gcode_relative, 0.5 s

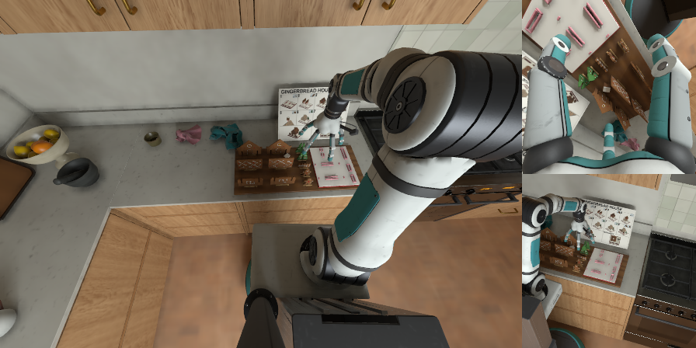R 516 -60 277, 0 0 -100, 0 100 0, 158, tips 0 -90 147, 85 -28 147, 53 73 147, -53 73 147, -85 -28 147. Camera 10 188 850, 51 1 -86, 1 -100 0

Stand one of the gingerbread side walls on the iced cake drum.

G91 G1 X3.5 Y-79.3 Z0.0 A0.0 B0.0 C-9.3 S158.1
